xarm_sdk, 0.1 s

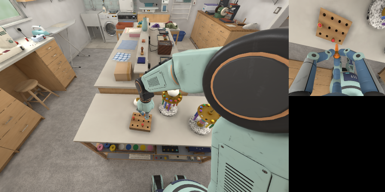R 380 203 198, 0 0 -100, -31 -95 0, 14, tips 0 -14 146, 12 7 146, -14 8 146. Base. Camera 51 210 742, 66 0 -75, 0 -100 0
arm.set_servo_cartesian([380.4, 202.8, 197.8, -179.8, -0.1, -17.8])
arm.set_gripper_position(82)
arm.move_thumb(0.0, -14.4, 146.2)
arm.move_index(12.0, 6.6, 146.5)
arm.move_middle(-14.2, 8.2, 146.2)
base.move(0.0, 0.0, 0.0)

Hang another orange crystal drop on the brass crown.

arm.set_servo_cartesian([377.6, 152.9, 221.0, -180.1, -0.2, -20.2])
arm.set_gripper_position(1)
arm.move_thumb(0.0, -7.4, 142.7)
arm.move_index(0.9, 0.7, 140.2)
arm.move_middle(-4.1, 2.2, 141.1)
